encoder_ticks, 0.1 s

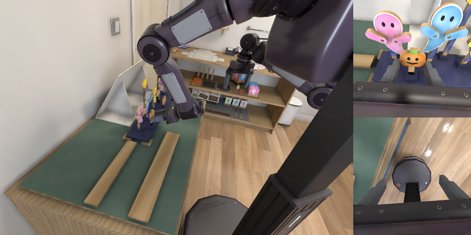R joints 0 1 -32 114 1 -114 32, 374 -36 1039, 0 0 -100, 0 -100 0, 110. L joints 47 42 -128 89 48 -95 115, 385 372 889, 48 75 -45, 84 -54 0, 49. Torso joints 922. Base. Camera -296 553 1383, 75 -33 -57, -33 -94 11
2044,2054,1682,3347,2055,755,2408,110,2583,2529,589,3055,2595,966,3356,49,922,0,0,2048

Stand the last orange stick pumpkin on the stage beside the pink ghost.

2044,2054,1682,3347,2055,755,2408,110,2579,2526,593,3050,2594,963,3357,40,922,0,0,2048
